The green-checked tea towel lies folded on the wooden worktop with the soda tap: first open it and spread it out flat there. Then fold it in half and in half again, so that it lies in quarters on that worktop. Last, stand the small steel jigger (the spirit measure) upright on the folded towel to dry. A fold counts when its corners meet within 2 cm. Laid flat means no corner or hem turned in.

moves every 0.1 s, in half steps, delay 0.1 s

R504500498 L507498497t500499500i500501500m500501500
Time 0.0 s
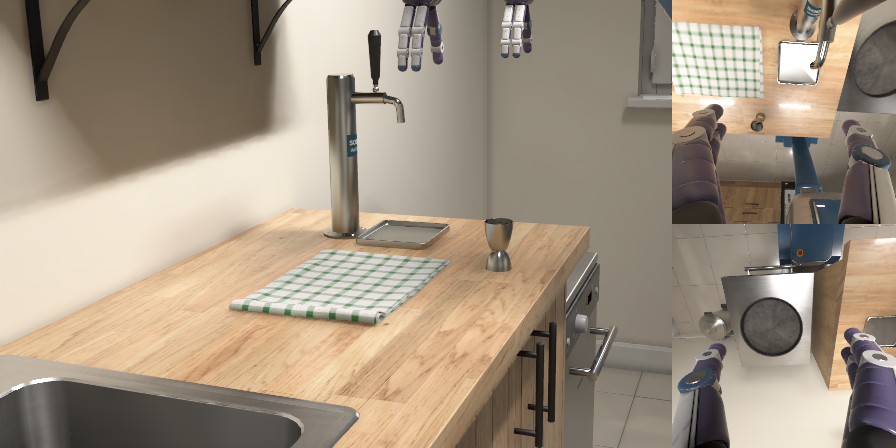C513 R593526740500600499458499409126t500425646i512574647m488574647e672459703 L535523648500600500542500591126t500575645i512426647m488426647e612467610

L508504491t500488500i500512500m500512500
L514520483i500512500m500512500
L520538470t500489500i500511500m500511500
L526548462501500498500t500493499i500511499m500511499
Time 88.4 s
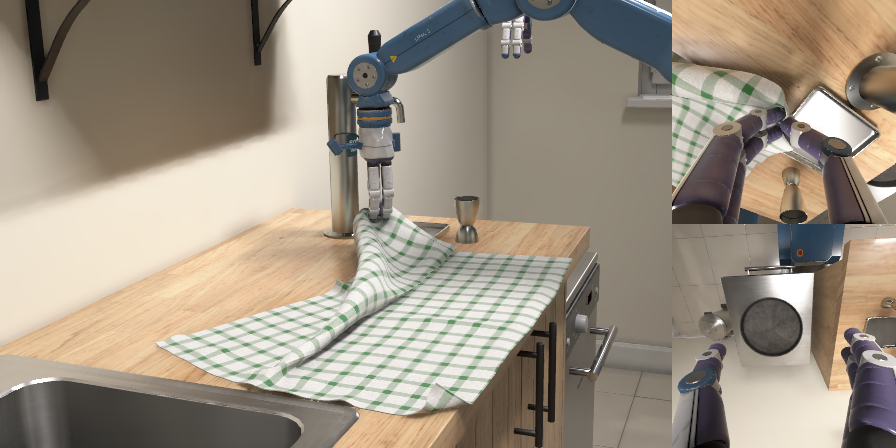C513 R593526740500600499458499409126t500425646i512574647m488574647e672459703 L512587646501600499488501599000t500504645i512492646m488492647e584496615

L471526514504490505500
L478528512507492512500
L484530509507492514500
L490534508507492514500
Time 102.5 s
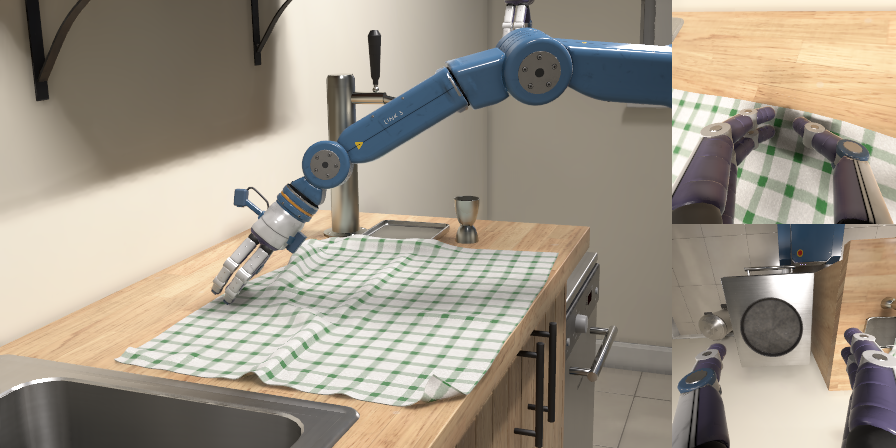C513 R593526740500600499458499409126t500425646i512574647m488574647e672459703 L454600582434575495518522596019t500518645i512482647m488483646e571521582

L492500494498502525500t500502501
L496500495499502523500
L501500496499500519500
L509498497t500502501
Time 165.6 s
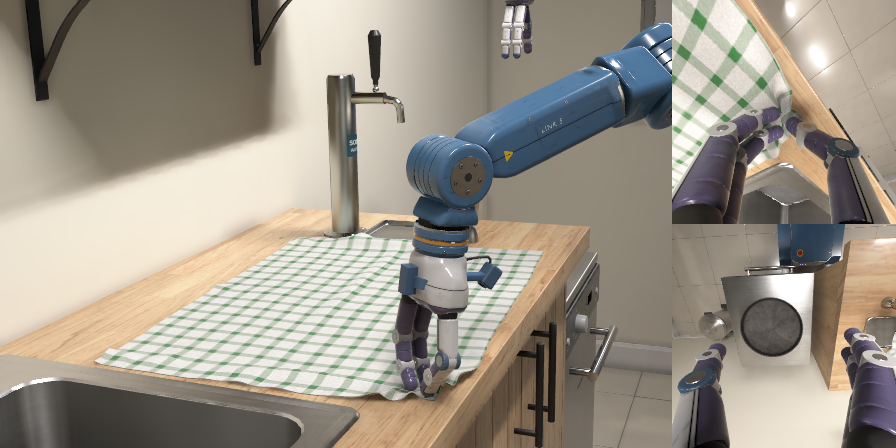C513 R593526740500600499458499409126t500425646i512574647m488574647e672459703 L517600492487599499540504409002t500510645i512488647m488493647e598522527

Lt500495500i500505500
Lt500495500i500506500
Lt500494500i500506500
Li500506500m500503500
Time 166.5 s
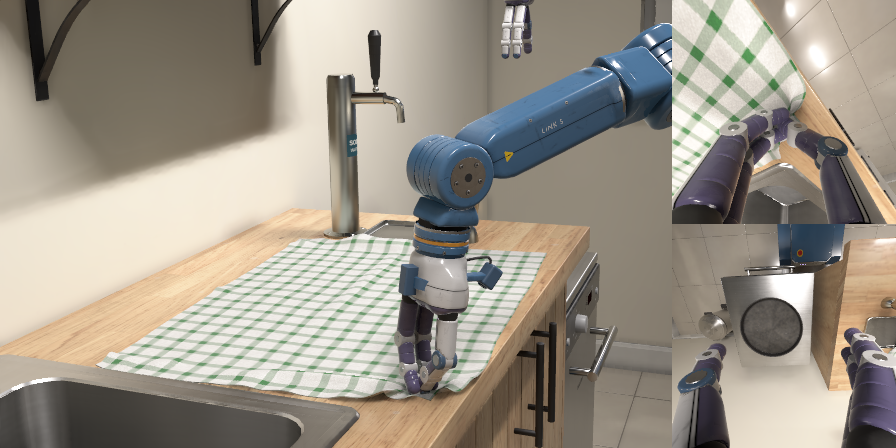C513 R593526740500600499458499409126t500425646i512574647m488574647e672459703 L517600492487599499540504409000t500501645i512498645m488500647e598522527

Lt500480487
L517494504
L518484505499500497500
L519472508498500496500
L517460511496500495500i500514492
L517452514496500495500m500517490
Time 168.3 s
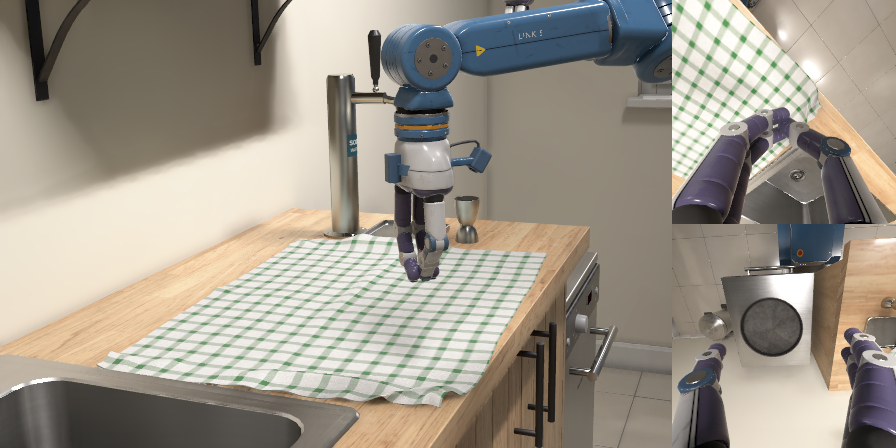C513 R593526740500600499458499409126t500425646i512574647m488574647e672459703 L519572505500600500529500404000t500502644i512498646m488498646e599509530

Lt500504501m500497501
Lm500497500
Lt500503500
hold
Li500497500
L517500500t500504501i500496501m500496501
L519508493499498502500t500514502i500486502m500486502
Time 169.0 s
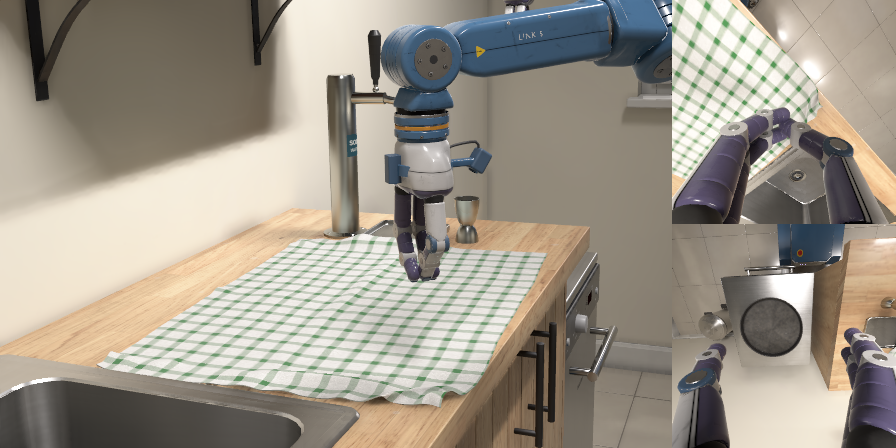C513 R593526740500600499458499409126t500425646i512574647m488574647e672459703 L519572505500600500529500404000t500503643i512498645m488498645e599509530

L519516486499496504500t500522502i500478502m500479502
L518524481499494504500t500525502i500475502m500475502
L517528475498492506500t500521500i500478500m500478500
L516528477498492506500t500513500i500486500m500486500
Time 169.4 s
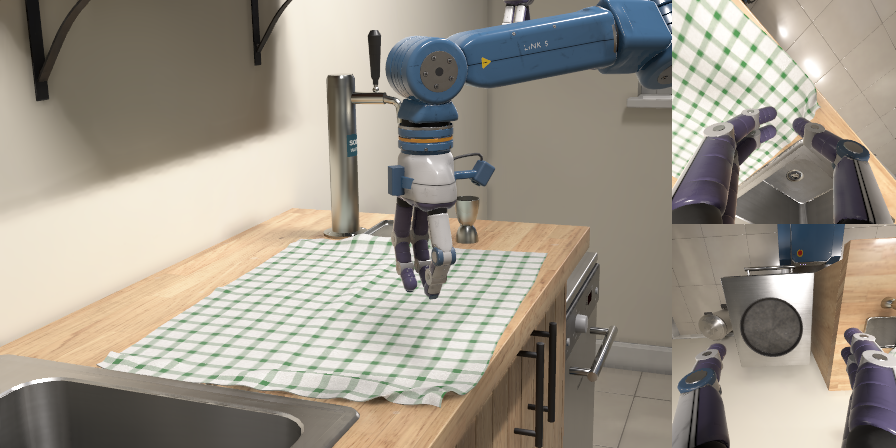C513 R593526740500600499458499409126t500425646i512574647m488574647e672459703 L519576502498600500531501405024t500522645i512480647m488481647e599511529

L517528478498494506500t500506500i500493499
L517528478497494508500i500498500m500498500
L518528476499494509500t500499501
L517526478500492507500i500501500m500501500
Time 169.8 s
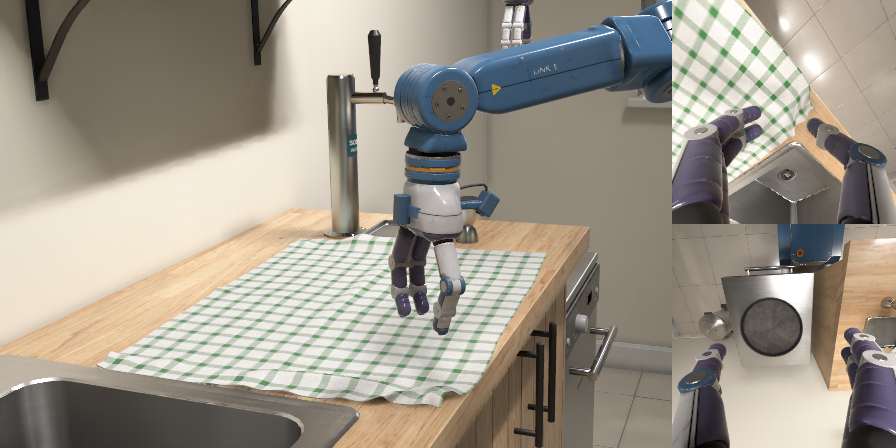C513 R593526740500600499458499409126t500425646i512574647m488574647e672459703 L519583496494600499536501407050t500534645i512467647m488467647e600515526

L519526479498494506500t500499500
L516520484498494506500
L517512490t500499500i500502500
L517504497m500501499
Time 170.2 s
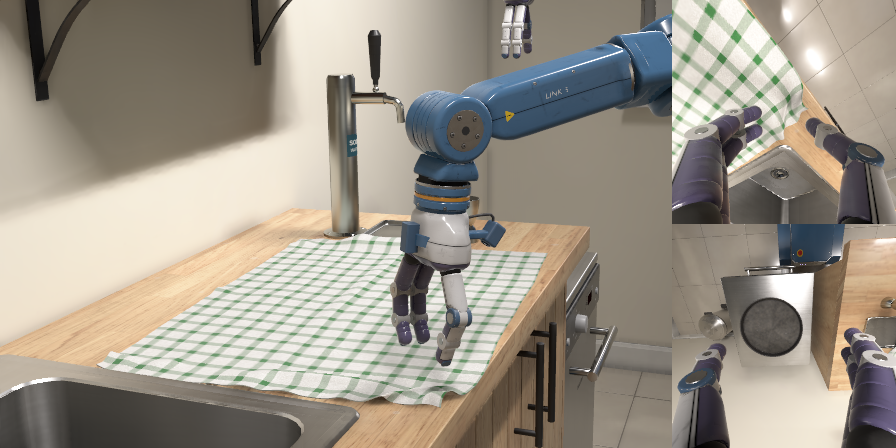C513 R593526740500600499458499409126t500425646i512574647m488574647e672459703 L518589491489599498540503408048t500533645i512468647m488468647e601519525

L518496502499500502500
hold
L518494505
hold
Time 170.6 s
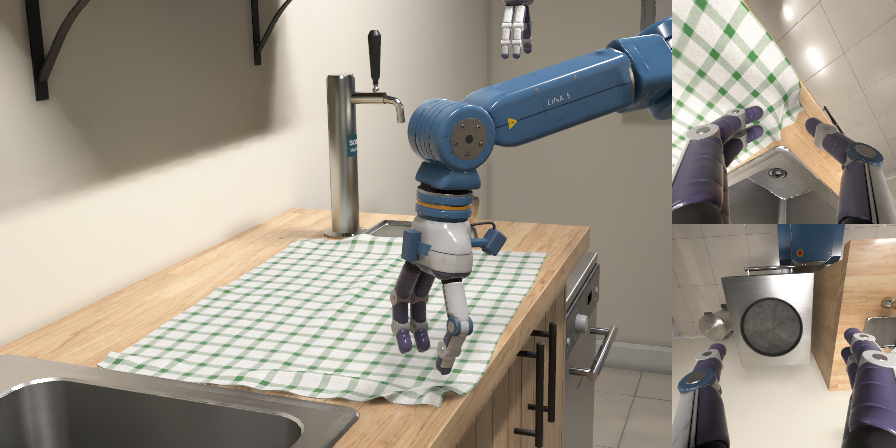C513 R593526740500600499458499409126t500425646i512574647m488574647e672459703 L518590490489599498540503409046t500532646i512469647m488469646e600520525

Lt500496500i500504500m500503501
L517506507499504502500t500495500i500505500m500504501
L515520510501510503500m500505500
L516528508502510501500t500496499i500504499
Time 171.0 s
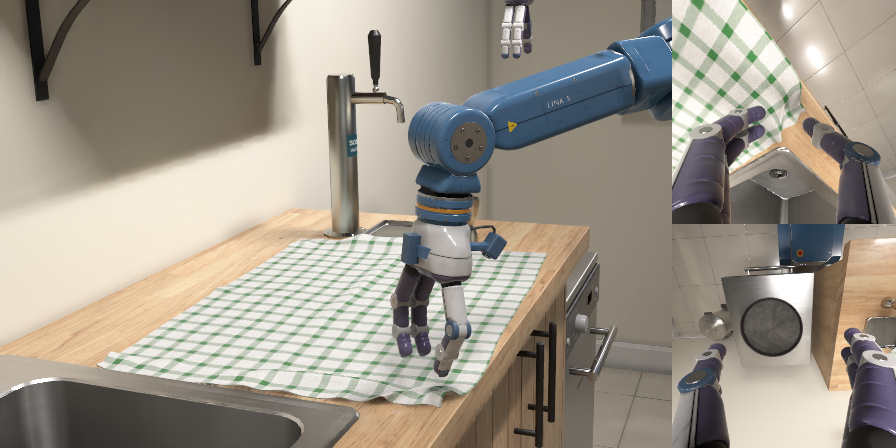C513 R593526740500600499458499409126t500425646i512574647m488574647e672459703 L518592491488599498538503408039t500529646i512473647m488472647e601520525

L514530507499508502500t500499500i500501500
L516524506
L518518505
L517506504
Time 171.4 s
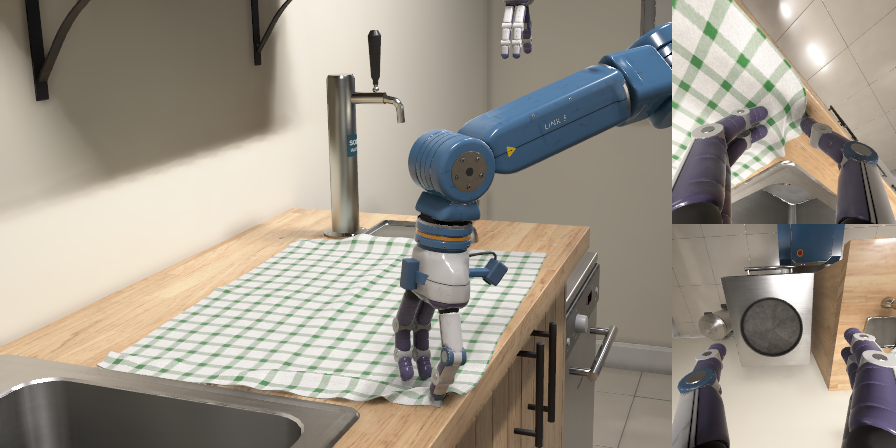C513 R593526740500600499458499409126t500425646i512574647m488574647e672459703 L518599491488599499534503406036t500527645i512474647m488474647e599522526

L517498504
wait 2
Lt500495500i500505500m500505500
hold
L517496504502500501500t500495500i500505500m500505500
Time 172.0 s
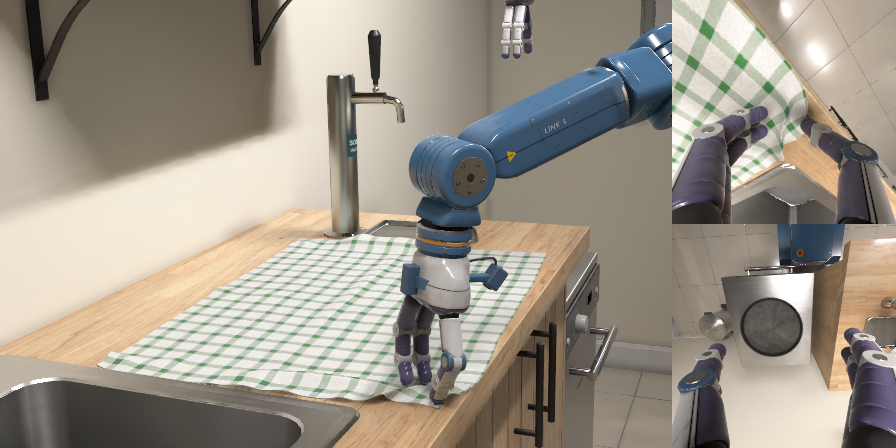C513 R593526740500600499458499409126t500425646i512574647m488574647e672459703 L518600491487599499534503406035t500526646i512475647m488475646e599522526

Lt500495500i500505500m500505500
Lt500495500i500505500m500505500
Lt500495500i500505500m500505500
Lt500495500i500506500m500505500
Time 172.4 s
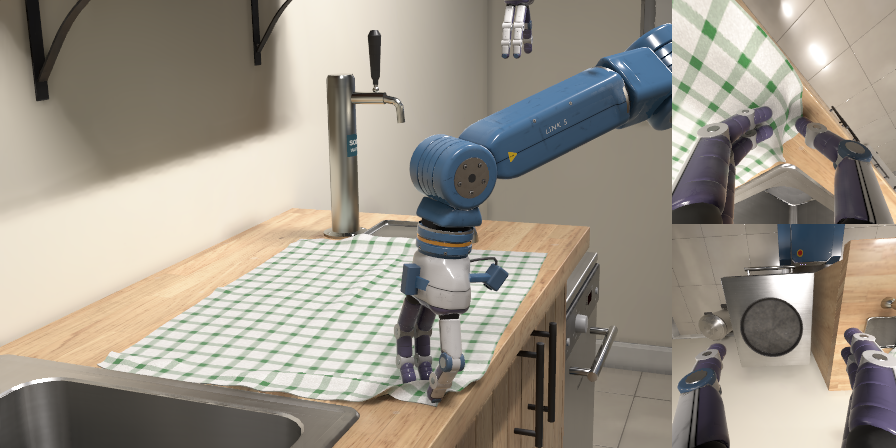C513 R593526740500600499458499409126t500425646i512574647m488574647e672459703 L518600491487599500534504406023t500520646i512480647m488481647e599523526

Lt500495500m500505500
Lt500495500i500506500m500505500
Lt500495500i500506500m500505500
Lt500495500i500506500m500505500
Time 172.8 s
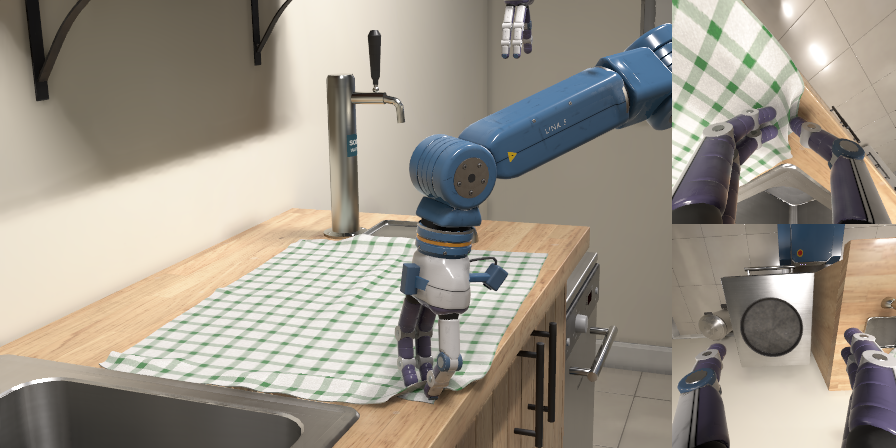C513 R593526740500600499458499409126t500425646i512574647m488574647e672459703 L518600492487599500534504406012t500515646i512484647m488487647e599523526

L518496502t500495500i500506500m500505500
Lt500495500i500506500m500505500
Lt500495500i500506500m500505500
Lt500495500i500506500m500505500
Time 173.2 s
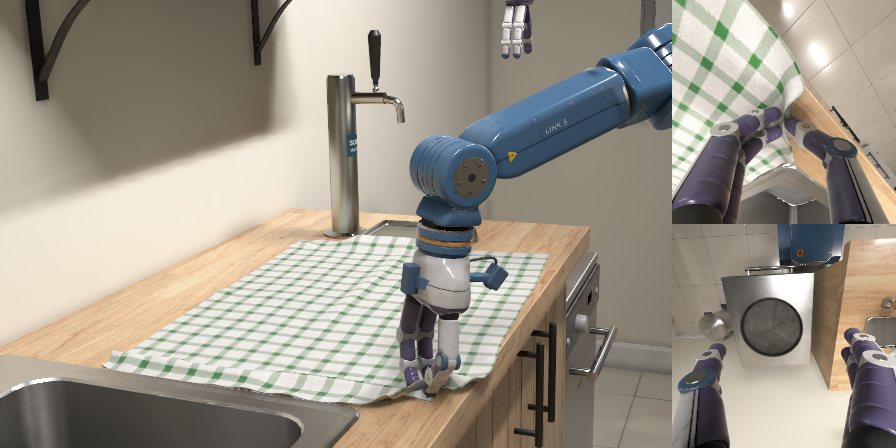C513 R593526740500600499458499409126t500425646i512574647m488574647e672459703 L518600492487599500534504406001t500509646i512489647m488492647e599523526

Lt500494500i500506500m500506500
Lt500495499i500502499m500505499
Lt500488494i500510496m500510495
Lt500479488i500517492m500518491
Lt500473484i500522489m500522488
hold
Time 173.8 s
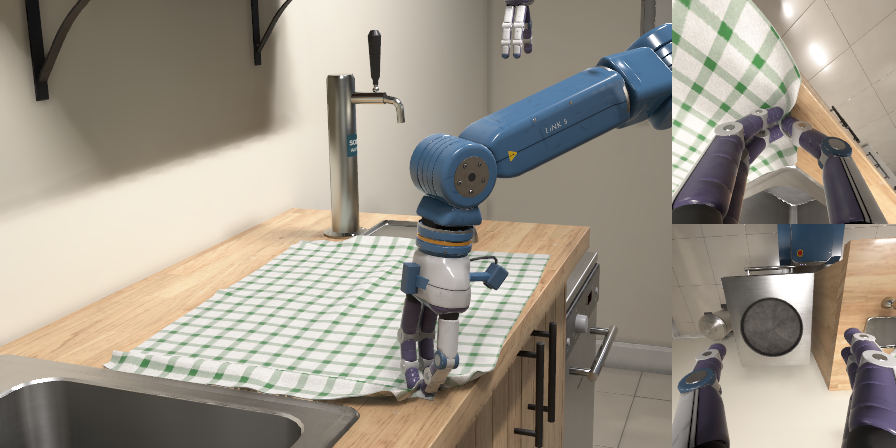C513 R593526740500600499458499409126t500425646i512574647m488574647e672459703 L518600492487599500534504406000t500506647i512492647m488494648e599522526

hold
L518486505499500497500
L519472508498498496500
L517458511496498495500t500475485
L519450515496500492500
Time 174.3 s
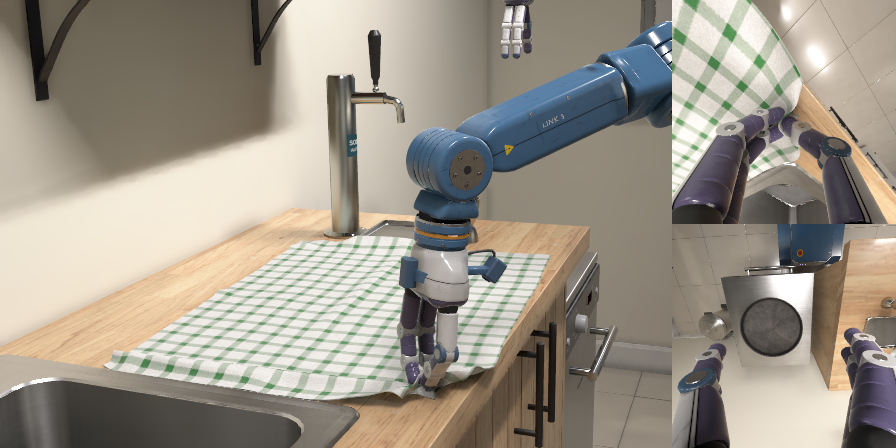C513 R593526740500600499458499409126t500425646i512574647m488574647e672459703 L518597492489599499534503406000t500506646i512493647m488494648e599522526

L520444521496502492500
L518440527497502493500
L518438534500504493500
L520434542503508492500
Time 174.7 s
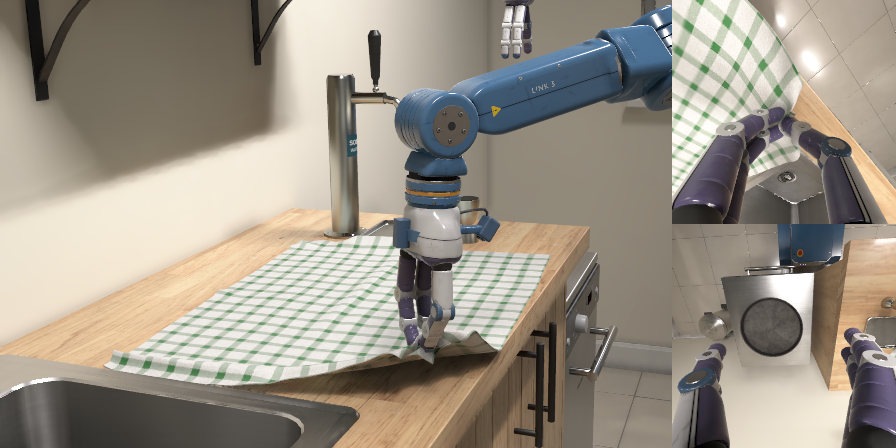C513 R593526740500600499458499409126t500425646i512574647m488574647e672459703 L518587496494600497533499406000t500506646i512493647m488494648e599517527

L520430549504510493500
L522430553504510493500
L523436559503512495500
L522444563503514495500
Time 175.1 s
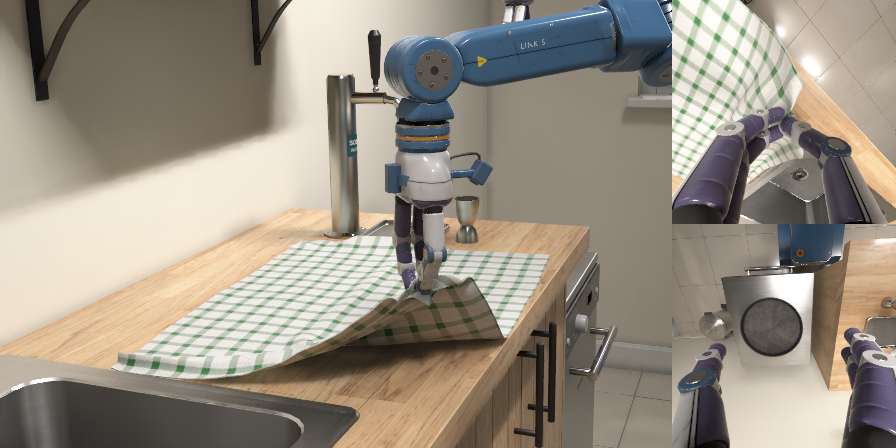C513 R593526740500600499458499409126t500425646i512574647m488574647e672459703 L518573506499600499526500403000t500506646i512493647m488494648e600510528

L521452569502516497500i500520490
L521456577502518497500
L520460581501520496500
L520462581501518496500
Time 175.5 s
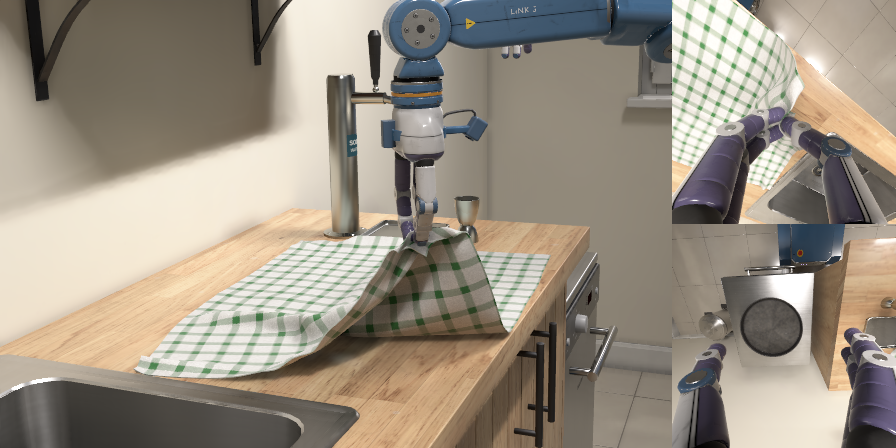C513 R593526740500600499458499409126t500425646i512574647m488574647e672459703 L519563522501600500513500401000t500506646i512493647m488494648e604504529

L525468582501518496500
L530476581502520494500
L535484581501520491500
L536490582501520488500
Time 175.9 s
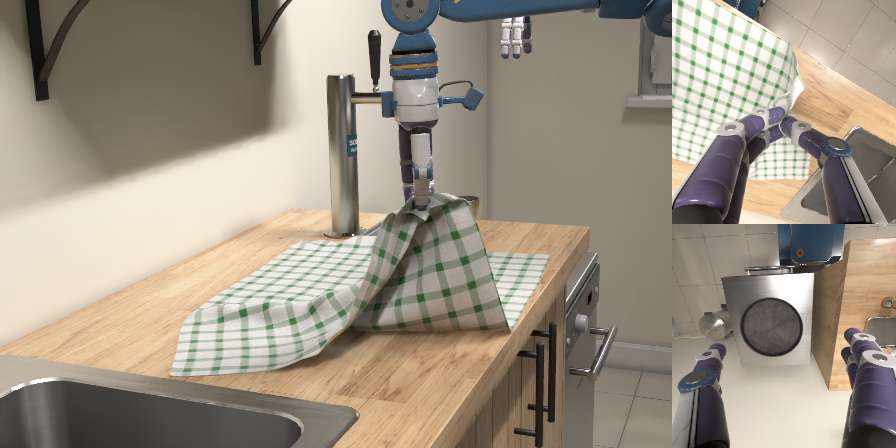C513 R593526740500600499458499409126t500425646i512574647m488574647e672459703 L522557540504600498498498400000t500506646i512494647m488494648e605496532

L538492583501520488500
L538494583501520491500
L542498581501520491500
L542504577501520491500
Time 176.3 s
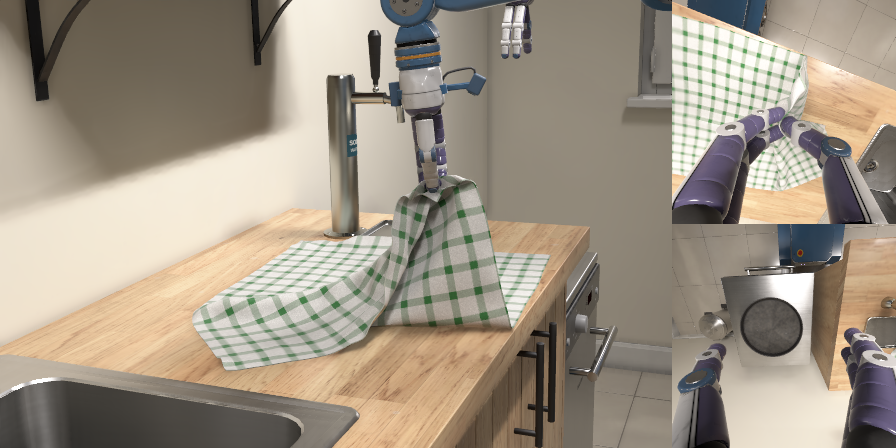C513 R593526740500600499458499409126t500425646i512574647m488574647e672459703 L528556558510599496483498401000t500506646i512494647m488494648e605488539

L546510575501520491500
L549516574500520493500
L551518575501522496500
L550518572501520496500
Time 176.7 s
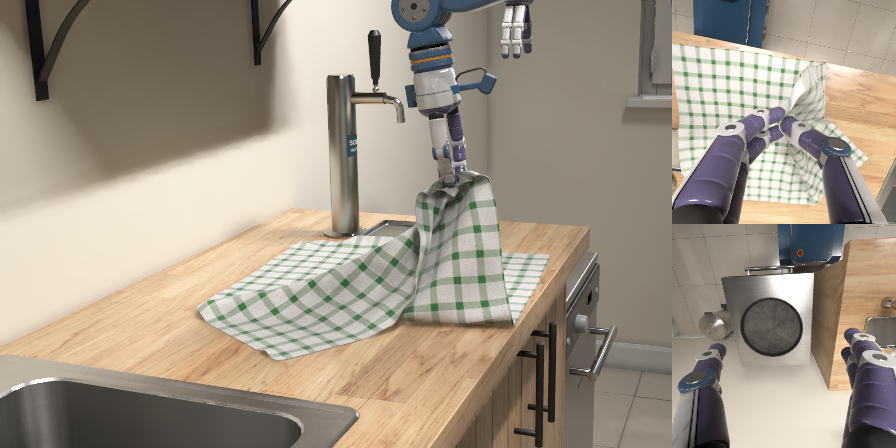C513 R593526740500600499458499409126t500425646i512574647m488574647e672459703 L536559575515599493468497405000t500506646i512494647m488494648e605481547

L551522571502520497500
L550526565504518498500
L549534560504518501500
L546538553506518502500
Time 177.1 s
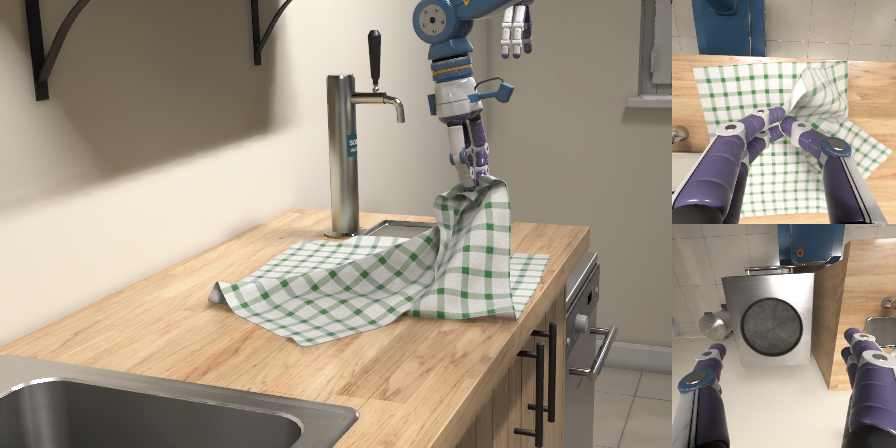C513 R593526740500600499458499409126t500425646i512574647m488574647e672459703 L546564590515598490455498411000t500506646i512494647m488494648e607474556

L549542550507518504500
L547542549508516506500
L546544546509516508500
L542544541509516508500
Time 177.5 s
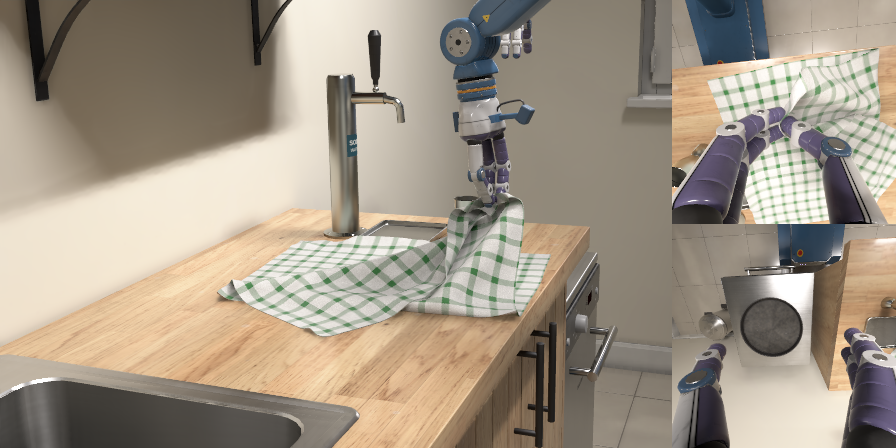C513 R593526740500600499458499409126t500425646i512574647m488574647e672459703 L555573602511599492443500418000t500506646i512494647m488494648e608469565

L538542533509514508500
L534542525509512508500
L530542520507512507500
L528538516507510507500
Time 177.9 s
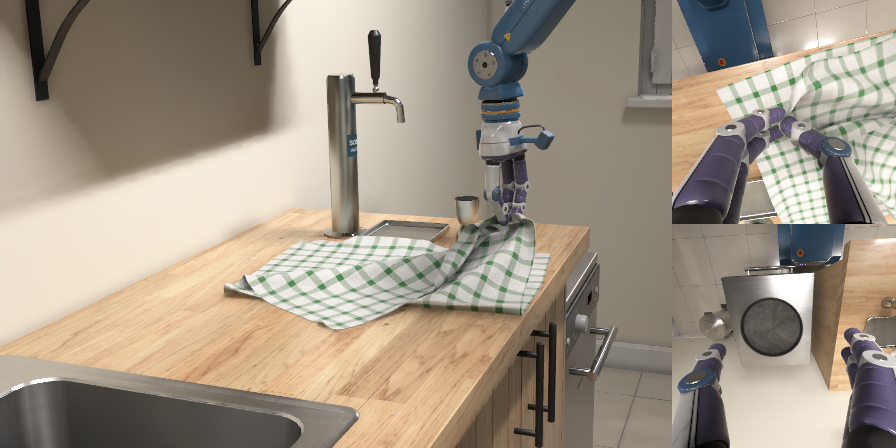C513 R593526740500600499458499409126t500425646i512574647m488574647e672459703 L562583609504600496435500424000t500506646i512494647m488494648e609466572

L524534514506508506500
L519526508504506505500
L513514502502504504500
L508504496
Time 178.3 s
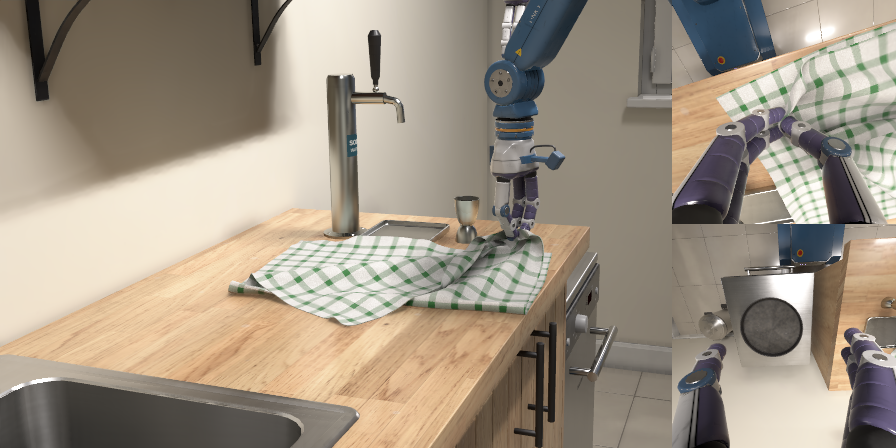C513 R593526740500600499458499409126t500425646i512574647m488574647e672459703 L566590613500600499431499428000t500506646i512494647m488494648e608466579

hold
hold
hold
hold
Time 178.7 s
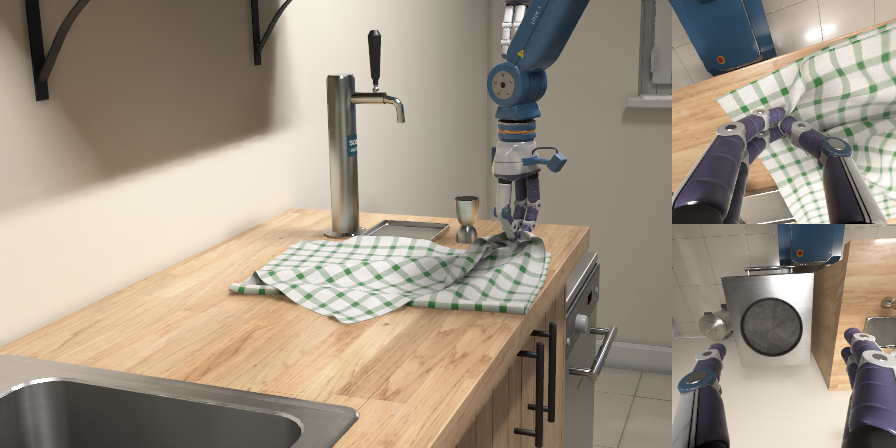C513 R593526740500600499458499409126t500425646i512574647m488574647e672459703 L566590613499600500431499428000t500506646i512494647m488494647e608466579

L500498493
hold
hold
hold
hold
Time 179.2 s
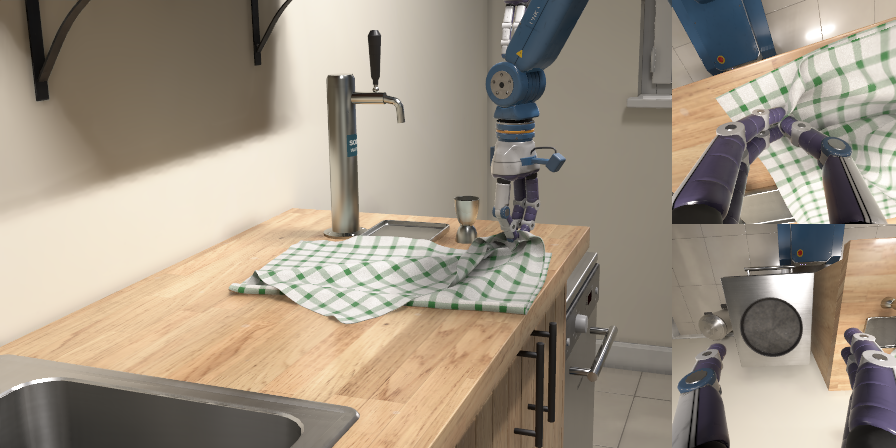C513 R593526740500600499458499409126t500425646i512574647m488574647e672459703 L566590613500600500431499428000t500506646i512494647m488494647e608466579

hold
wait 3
L506504502498490503500
L508510513494480506500
L510516521491472506500
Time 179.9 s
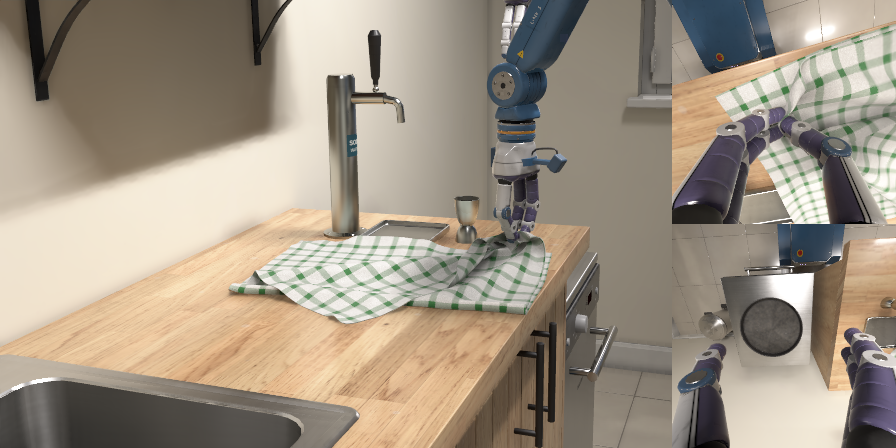C513 R593526740500600499458500409126t500425646i512574647m488574647e672459703 L566591614498600499434498425000t500506646i512494647m488494647e608465582

L511520527490466508500
L511520527492464509500
L509520526492464509500
L510518524492466509500
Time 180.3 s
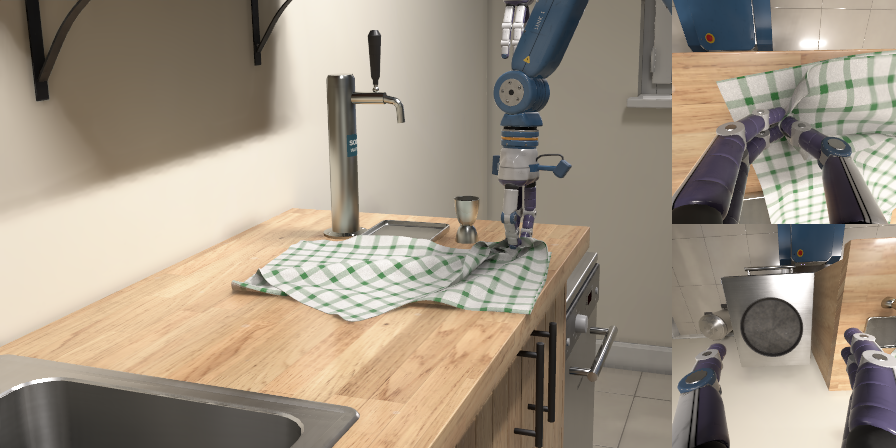C513 R593526740500600499458499409126t500425646i512574647m488574647e672459703 L568595620494599490455488412000t500506646i512494647m488494647e612465605

L513516523493468510500
L514512522496474507500
L512506515498484503500
L509502508
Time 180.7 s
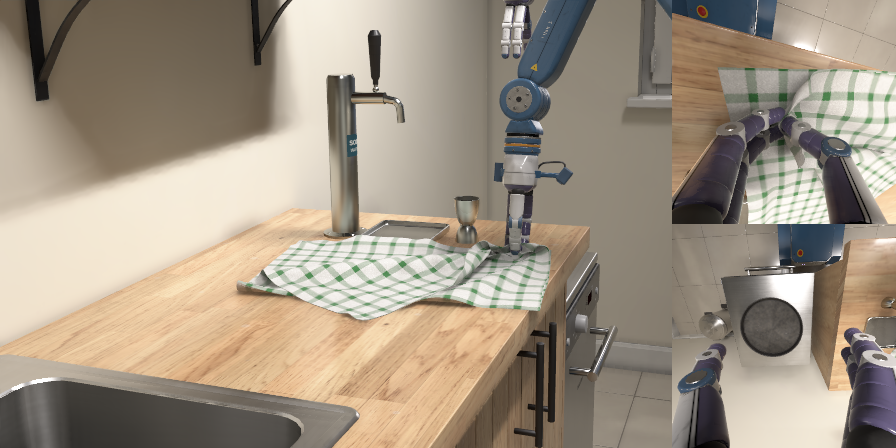C513 R593526740500600499458499409126t500425646i512574647m488574647e672459703 L569598624491598482474480405000t500506646i512494647m488494647e619470625

hold
hold
hold
L508496503500500500500
